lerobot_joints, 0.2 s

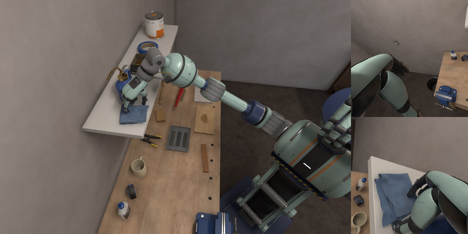R joints 127 47 -79 36 75 -92 -23, 598 -569 566, 4 -20 -98, 100 8 3, 35, tips 24 7 123, 20 81 125, 6 33 91, -10 31 87. L joints 170 -8 -105 31 131 -116 42, 312 -31 790, 0 0 -100, -100 0 0, 96, tips 15 12 123, 21 -106 124, 4 -106 125, -13 -107 122. Torso joints 491. Camera 784 -28 1144, -38 -52 -76, -81 59 0
{"right_j1.pos": 126.5, "right_j2.pos": 47.0, "right_j3.pos": -78.5, "right_j4.pos": 35.8, "right_j5.pos": 75.4, "right_j6.pos": -91.7, "right_j7.pos": -22.8, "right_grip.pos": 36, "right_thumb_x.pos": 23.7, "right_thumb_y.pos": 7.1, "right_thumb_z.pos": 123.3, "right_index_x.pos": 20.3, "right_index_y.pos": 80.8, "right_index_z.pos": 125.4, "right_middle_x.pos": 5.6, "right_middle_y.pos": 33.3, "right_middle_z.pos": 91.4, "right_ring_x.pos": -9.5, "right_ring_y.pos": 30.7, "right_ring_z.pos": 87.2, "left_j1.pos": 170.3, "left_j2.pos": -8.0, "left_j3.pos": -105.3, "left_j4.pos": 30.8, "left_j5.pos": 130.7, "left_j6.pos": -115.6, "left_j7.pos": 42.4, "left_grip.pos": 100, "left_thumb_x.pos": 15.0, "left_thumb_y.pos": 12.0, "left_thumb_z.pos": 123.1, "left_index_x.pos": 21.1, "left_index_y.pos": -105.6, "left_index_z.pos": 124.2, "left_middle_x.pos": 4.0, "left_middle_y.pos": -106.2, "left_middle_z.pos": 125.3, "left_ring_x.pos": -12.6, "left_ring_y.pos": -106.9, "left_ring_z.pos": 121.5, "t1.pos": 490.7}

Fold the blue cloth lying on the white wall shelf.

{"right_j1.pos": 126.1, "right_j2.pos": 47.0, "right_j3.pos": -78.5, "right_j4.pos": 35.3, "right_j5.pos": 75.4, "right_j6.pos": -91.3, "right_j7.pos": -23.2, "right_grip.pos": 40, "right_thumb_x.pos": 23.6, "right_thumb_y.pos": 2.1, "right_thumb_z.pos": 124.3, "right_index_x.pos": 20.6, "right_index_y.pos": 81.1, "right_index_z.pos": 125.5, "right_middle_x.pos": 5.6, "right_middle_y.pos": 33.2, "right_middle_z.pos": 91.8, "right_ring_x.pos": -9.5, "right_ring_y.pos": 30.6, "right_ring_z.pos": 87.1, "left_j1.pos": 170.1, "left_j2.pos": -8.7, "left_j3.pos": -105.4, "left_j4.pos": 29.7, "left_j5.pos": 130.6, "left_j6.pos": -115.8, "left_j7.pos": 42.0, "left_grip.pos": 100, "left_thumb_x.pos": 15.0, "left_thumb_y.pos": 12.0, "left_thumb_z.pos": 123.1, "left_index_x.pos": 21.1, "left_index_y.pos": -105.6, "left_index_z.pos": 124.2, "left_middle_x.pos": 4.0, "left_middle_y.pos": -106.2, "left_middle_z.pos": 125.3, "left_ring_x.pos": -12.6, "left_ring_y.pos": -106.9, "left_ring_z.pos": 121.5, "t1.pos": 490.6}
